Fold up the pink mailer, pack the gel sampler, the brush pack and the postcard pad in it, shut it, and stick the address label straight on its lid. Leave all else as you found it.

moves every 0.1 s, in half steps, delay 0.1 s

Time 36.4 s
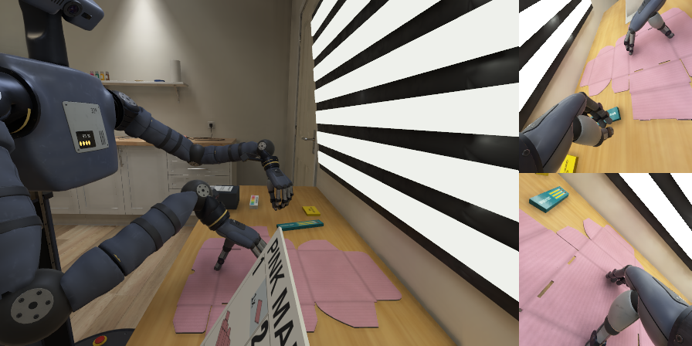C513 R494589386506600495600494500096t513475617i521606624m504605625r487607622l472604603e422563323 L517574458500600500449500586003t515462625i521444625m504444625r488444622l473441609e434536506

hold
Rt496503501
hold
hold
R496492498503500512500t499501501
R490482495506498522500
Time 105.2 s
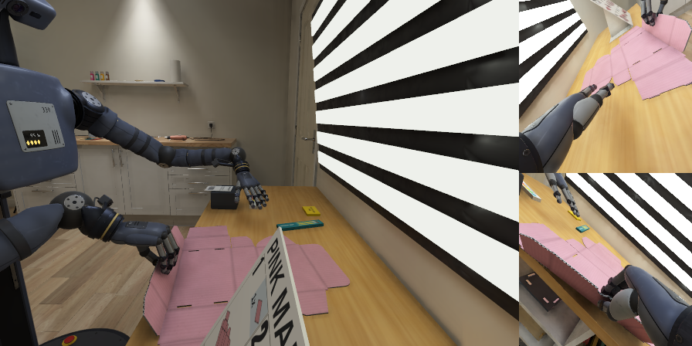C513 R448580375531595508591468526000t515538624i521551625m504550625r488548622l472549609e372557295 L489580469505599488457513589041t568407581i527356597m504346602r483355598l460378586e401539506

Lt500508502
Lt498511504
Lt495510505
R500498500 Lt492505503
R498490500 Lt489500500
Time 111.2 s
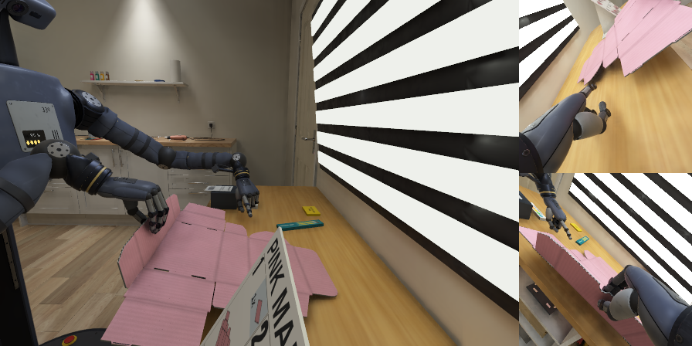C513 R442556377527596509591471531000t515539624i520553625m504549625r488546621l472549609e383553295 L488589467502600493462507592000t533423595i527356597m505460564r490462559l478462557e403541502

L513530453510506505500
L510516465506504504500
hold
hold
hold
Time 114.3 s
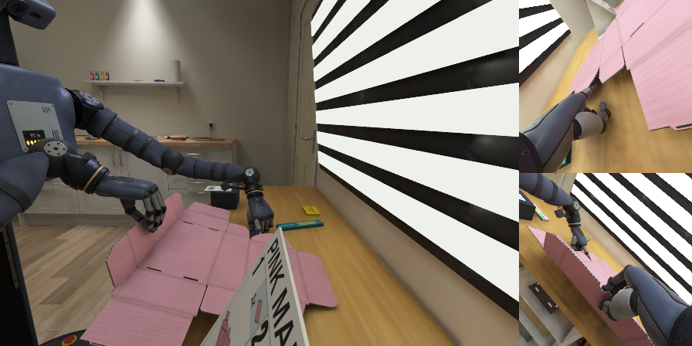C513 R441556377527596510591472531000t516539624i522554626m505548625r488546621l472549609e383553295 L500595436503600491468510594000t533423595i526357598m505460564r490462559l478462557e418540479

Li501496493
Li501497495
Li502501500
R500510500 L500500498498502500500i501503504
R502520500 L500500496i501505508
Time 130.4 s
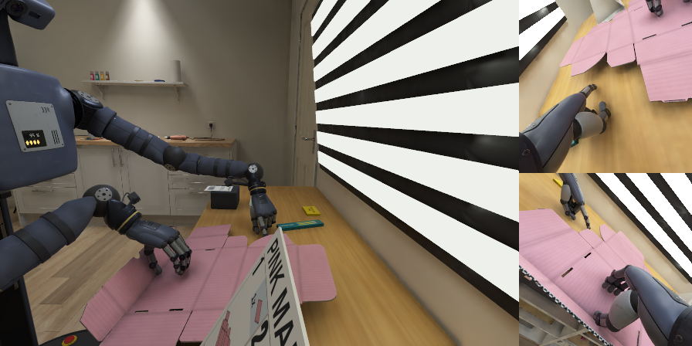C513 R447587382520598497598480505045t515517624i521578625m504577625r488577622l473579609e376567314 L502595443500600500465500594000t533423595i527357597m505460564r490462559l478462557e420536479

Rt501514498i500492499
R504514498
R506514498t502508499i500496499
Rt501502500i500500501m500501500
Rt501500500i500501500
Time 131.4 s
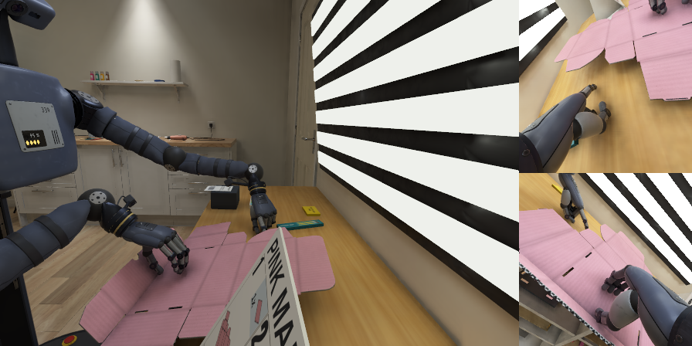C513 R447587382525597497597475505037t514522623i521573625m504576625r488577622l473579609e374567313 L502595442500600499465501594000t533423595i527357597m505460564r490462559l478462557e420537478

L496502448481504493500
Rt501497501m500501500 L498504444479504493500
L500506444475506492500
Rt501496501 L502504444475506492500
L502504446479506493500
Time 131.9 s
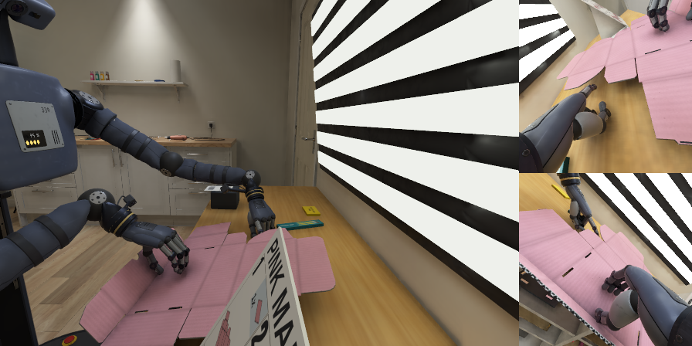C513 R447587382525597497597475505038t514522623i521574625m504576625r488577622l473579609e374567313 L501595428505598481470519593000t533423595i527357597m505460564r490462559l478462557e418541474

L505502452482504495500
L505498460486504495500i500499499
L504498476492502497500i500499498
Li500498498
hold
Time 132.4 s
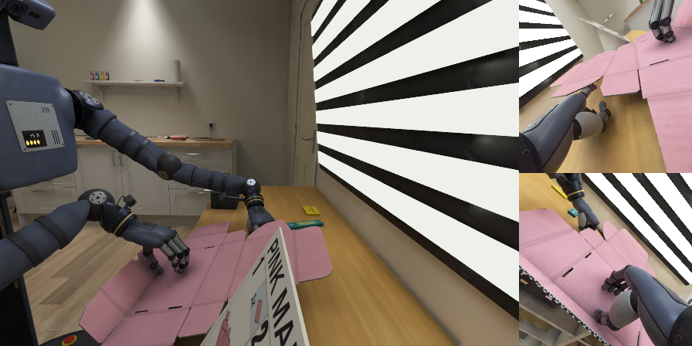C513 R447587382526596497596474505039t514521624i521573625m504577625r488577622l473579609e374567313 L501595416509594467475534590000t533423595i527357597m505460564r490462559l478462557e419542467

Li500499499
hold
R502516498 Li501499498
R504520498498502504500
R506522498499502510500 Li501500499
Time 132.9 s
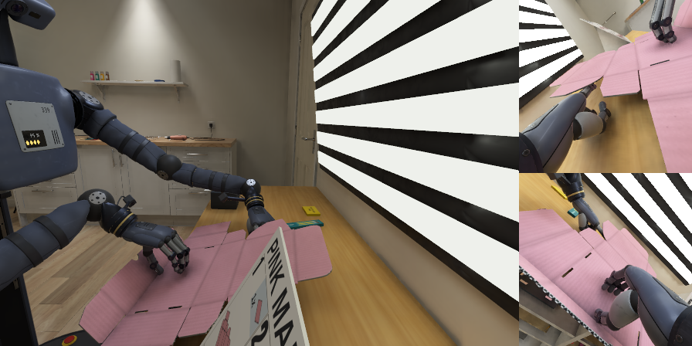C513 R447587382526596497596474505039t514521624i521573625m504577625r488577622l473579609e374567313 L501595416509594467474534590000t533423595i527355595m505460564r490462559l478462557e419542467

R508524497499500514500 Li500502501
R508526497499500516500 Li500503503
R506526498497500516500 Li499503504
R506528496497500518500 Li499503505
R506528496497500518500 Li498503505
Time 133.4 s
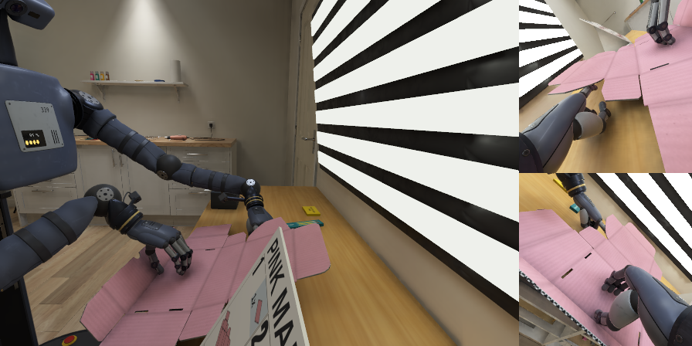C513 R448587382517599497599484505039t514519624i520572625m504576625r488577622l473579609e377567315 L501595416509594467474534590000t533423595i527359599m505460564r490462559l478462557e419542467

R504528498497502518500 Li499500500
R504528498497502520500 Li500495494
R504528496497500518500 Li501495494
R502528496495500516500 Li502495494
R500528496495500514500 Li503495494
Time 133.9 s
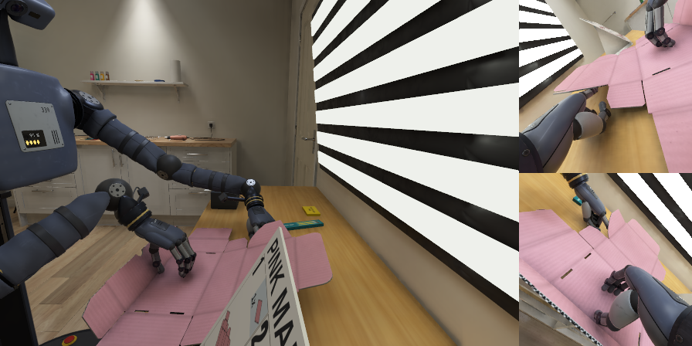C513 R449587382504600498600496505040t514518624i520571624m504576625r488577622l473579609e381566317 L501595416509594467474534590000t533423595i526360602m505460564r490462559l478462557e419542467

R500526496497500512500 Li503495494
R498526496
R498528496 Li501495494
Li500495493
Li499495493
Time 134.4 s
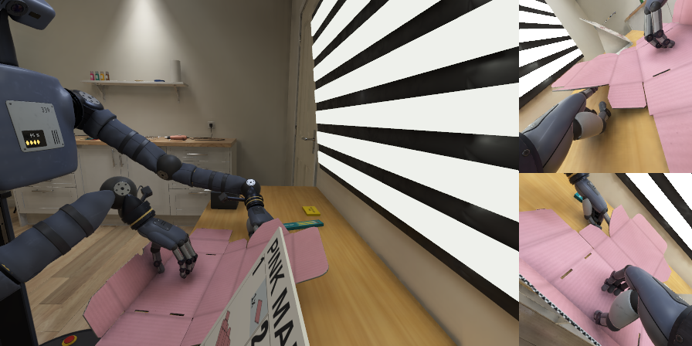C513 R449588382501600497600499505040t514518624i520571624m504576624r488577622l473579609e382566318 L501595416509594467474534590000t533423595i528358599m505460564r490462559l478462557e419542467

Li498495493
Li498495493
Li498495493
R496528496 Li500495493
Li503495493
Li505495494
L502500494494502498500i507496494
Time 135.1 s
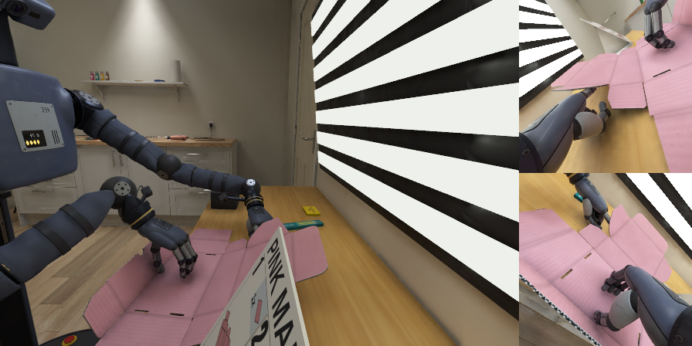C513 R449588382501600497600500505040t514518624i520571624m504576624r488577622l473579609e382566318 L501595416509594467474534590000t533423595i525356596m505460564r490462559l478462557e419542467

L497498490490504497500i508496493
L493500488488506497500i506496493
L489500491486506495500i504498496
L483500493488508495500i500503503
L476502498490508497500i496507509
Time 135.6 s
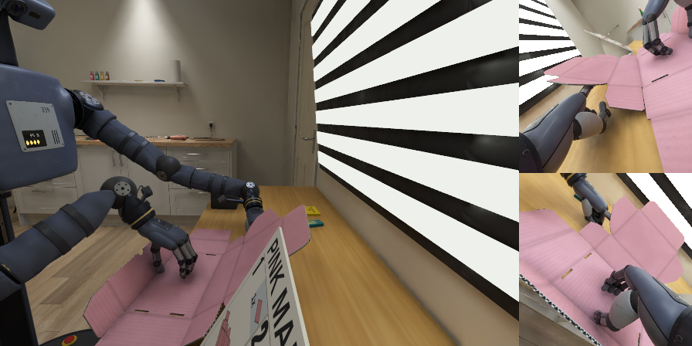C513 R449588382500600497600500505040t514518624i520571624m504576625r488577622l473579609e383566318 L499594414510589456478545587001t533423595i530352591m505460564r490462559l478462557e418543466

L472502500492510499500i494510512
L468502500496514498500i494507509
L468500502500518498500i497505506
L468498506506520500500i503498498e497498518
L476496508510522501500i511491490
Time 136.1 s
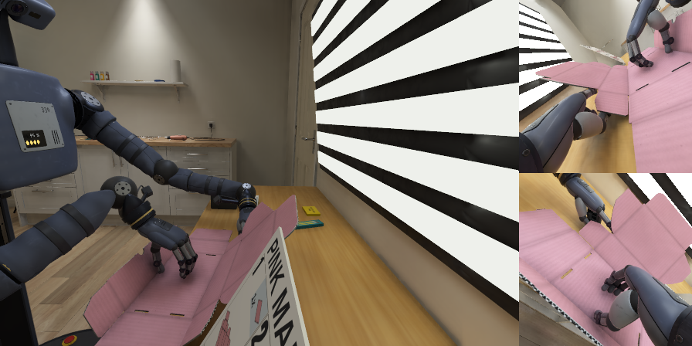C513 R449588382500600497600500505040t514518624i520571624m504576625r488577622l473579609e383566318 L491593415505588453490547587000t533423595i519364605m505460564r490462559l478462557e414547470

L484494505510522499500i514493492
L490494503512522499500i514494492
L492494503514522499500i514497494
L496492502516522499500i511497493
L496490502516522499500i505498495
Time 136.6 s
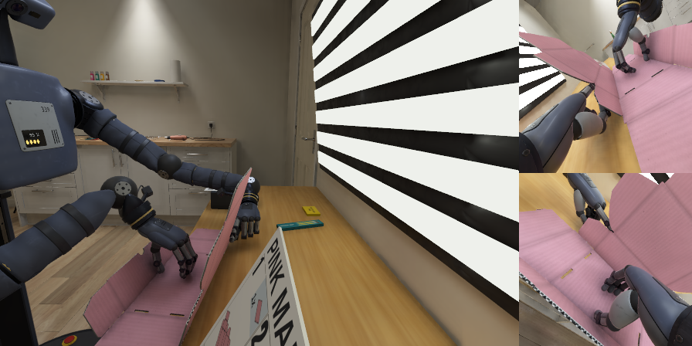C513 R449588382500600497600501505040t514518624i520571624m504576625r488577622l473579609e383566318 L488591417497593462507538592000t533423595i534355594m505460564r490462559l478462557e419541469

L498488502518520497500i497499498
L500486502518518497500i488500501
L500486500518516497500i487503505
L500486498516516497500i487505506
L498488498516516497500i493505506
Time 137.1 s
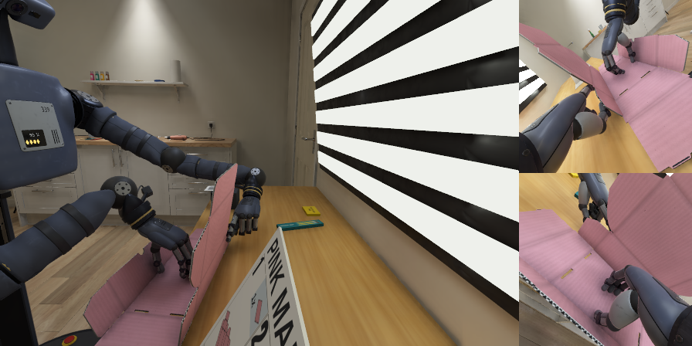C513 R449588382500600497600500505040t514518624i520571624m504576625r488577622l473579609e383566318 L487587418495597476520524595000t533423595i520358598m505460564r490462559l478462557e423536467

L498490500516514497500i503503504
L498490500516512497500i513498499
L498492500514510497500i514493493
L498494500512510497500i514491489
L498494500510510497500i514493490
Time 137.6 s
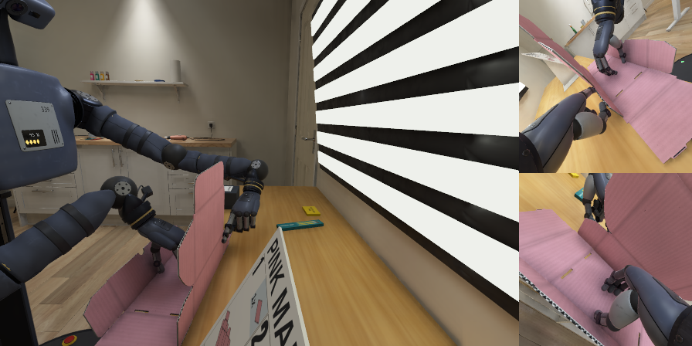C513 R449588382500600497600500505040t514518624i520571624m504576625r488577622l473579609e383566318 L486584418496599490531511594000t532423595i523360601m505460564r490462559l478462557e425532466

L500496498506508498500i514496493
L500500500i513497493
Li508498496
Li501500499
Li493502504
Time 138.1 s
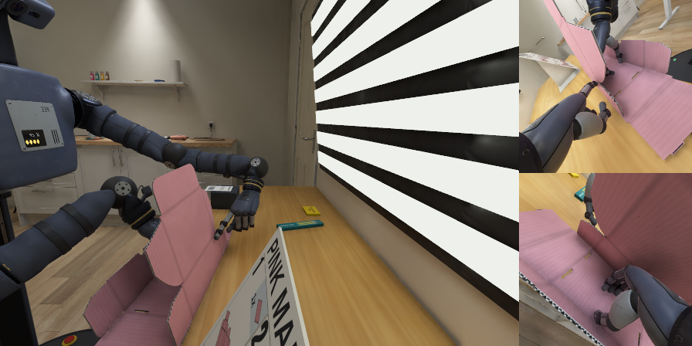C513 R449588382500600497600501505040t514518624i520571624m504576625r488577622l473579609e383566318 L486583418497600494534507594001t533423595i534354592m505460564r490462559l478462557e426532466

Li487504506
Li486504506
Li489505506
Li499505506
Li511504505
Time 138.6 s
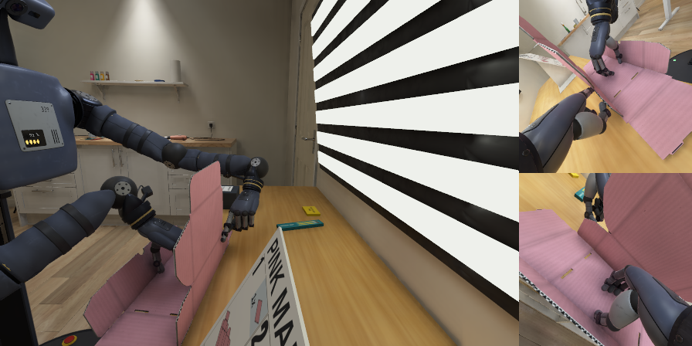C513 R449588382500600497600500505040t514518624i520571624m504576625r488577622l473579609e383566318 L486583418497600493534508594000t532423595i515358598m505460564r490462559l478462557e426532466

Li514496496
L498504502504502498500i514495494
L488504505508504495500i514496494
L504500498498500502500i514497494
Li514497493
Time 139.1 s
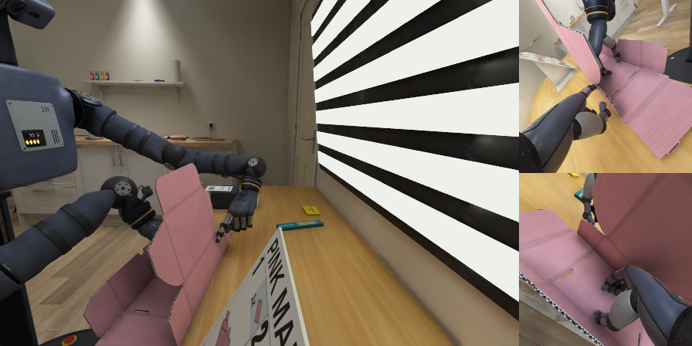C513 R449588382500600497600500505040t514518624i520571624m504576625r488577622l473579609e383566318 L485584419498600496535504594000t533423595i528356596m505460564r490462559l478462557e425533467

Li508498495
Li500499498
Li492500502
L498502502502502498500i486504506
L492504505506504496500i486504506
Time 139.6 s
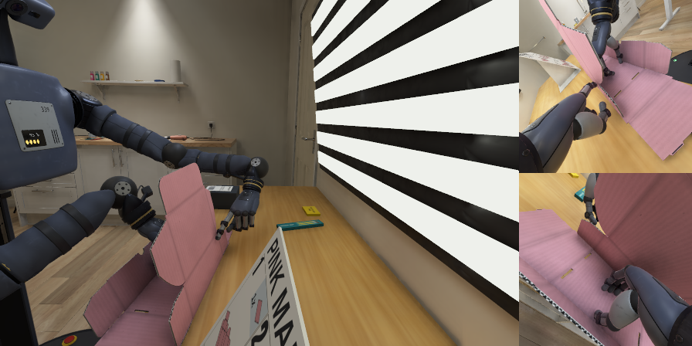C513 R449588382500600497600500505040t514518624i520571624m504576625r488577622l473579609e383566318 L486583418497600493534507594001t533423595i528355594m505460564r490462559l478462557e426531466

L486508507510506495500i489505506
L484508505510506495500i500504506
L482510503510506495500i513504505
L480510503512506495500i513497497
L482510503510506497500i514495494
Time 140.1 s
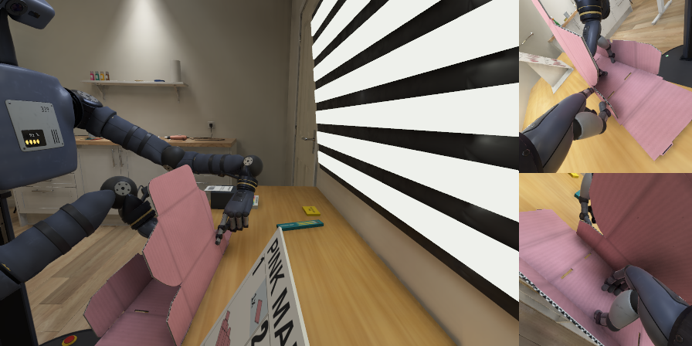C513 R449588382500600497600500505040t514518624i520571624m504576625r488577622l473579609e383566318 L482584420501600501537499593000t532423595i518359599m505460564r490462559l478462557e423535470

L490508503i514496494
L496506500502504500500i514496494
hold
Li514497497
Li513499500
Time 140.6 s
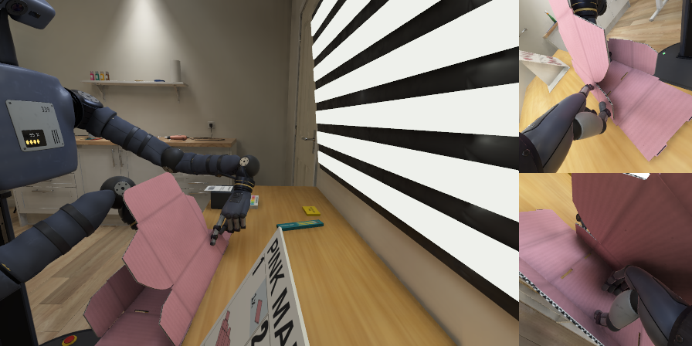C513 R449588382500600497600500505040t514518624i520571624m504576625r488577622l473579609e382566318 L481585421502600504536495593001t532423595i520355594m505460564r490462559l478462557e422537472

Li513502504
Li513504505
L502504496500506500500
L514500495494506502500i513502501
L522500494488504505500i514498495
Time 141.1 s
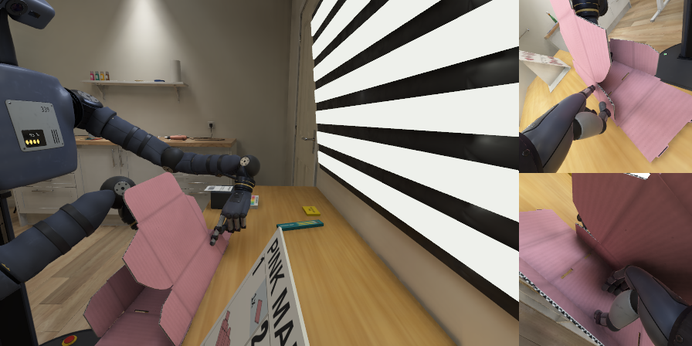C513 R449588382500600497600500505040t514519624i520571624m504576625r488577622l473579609e383566318 L481584420501600503536497593000t532423595i524356597m505460564r490462559l478462557e422537472

L522500498486498505500i514497494
L518504503486494505500i508496493
L516510505484490505500i501495493
L517516507484486505500i492495493
L517522511486484503500i487495493
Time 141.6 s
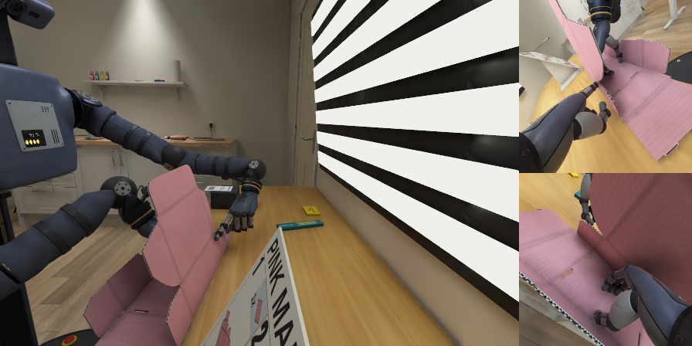C513 R449588382500600497600500505040t514519624i520571624m504576625r488577622l473579609e383566318 L485585420496599489530511595001t532423595i534354593m505460564r490462559l478462557e424534468

L515524517488482501500i487495492
L514528529492478501500i489496492
L513524539498478500500i497497494
L511516539504482500500i507500500
L509508539508484499500i513502503
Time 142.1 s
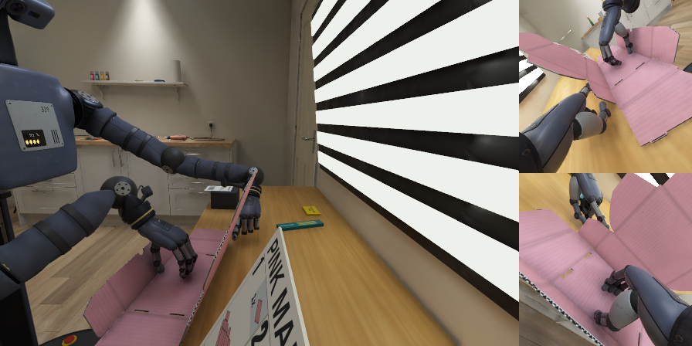C513 R449588382500600497600500505040t514518624i520571624m504576625r488577622l473579609e383566318 L489591428498598483510517598003t532423595i519350587m505460564r490462559l478462557e420538473

L509504537514488499500i513502504
L509502535516492499500i512502503
L508502531514494499500i509501500
L506502526512496499500i503501501
Li494499499
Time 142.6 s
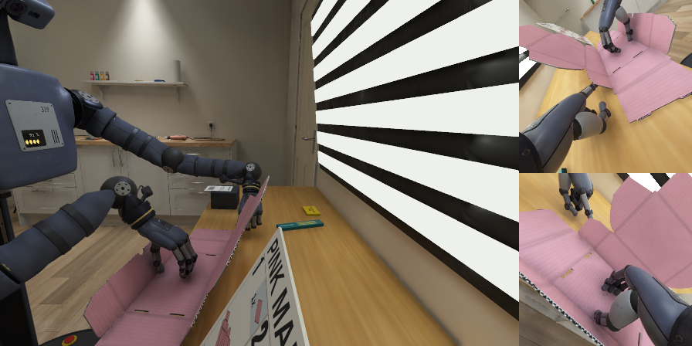C513 R449588382500600497600500505040t514518624i520571624m504576625r488577622l473579609e383566318 L490591437500600494502506600001t532423595i535354593m505460564r490462559l478462557e419538478

Li487497496
Li492499499
Li498500499
Li502500500
Li502499499
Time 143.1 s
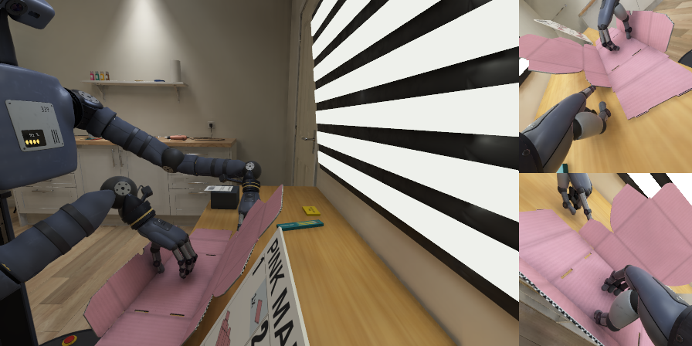C513 R449588382500600497600500505040t514518624i520571624m504576625r488577622l473579609e383566318 L490591437500600495502505600000t532423595i525355596m505460564r490462559l478462557e418538479

hold
Li502496494
L504504500i502496493
Li502496493
hold
